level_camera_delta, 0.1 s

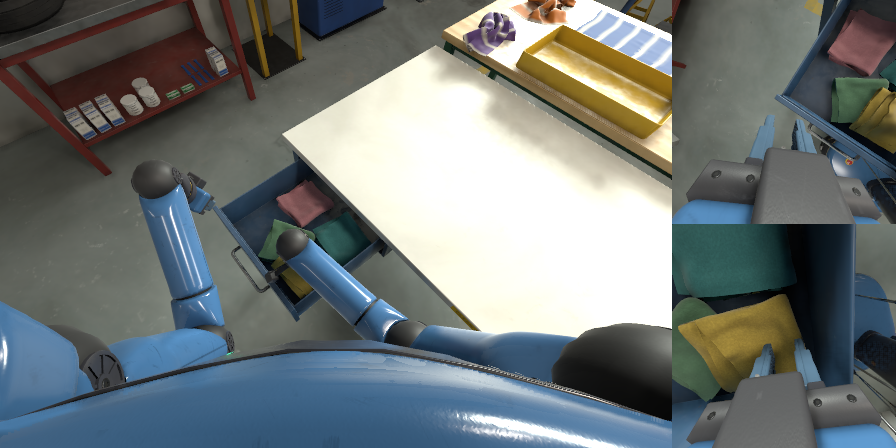R -68 845 288, 12 99 4, 64 -5 -77, 30. L -336 653 416, -6 92 39, 86 25 -45, 28. Base. Head 0 62. Camera 1544, 0 88 47, 100 0 0

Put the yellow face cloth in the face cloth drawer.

R499490500500500500500 B500500500
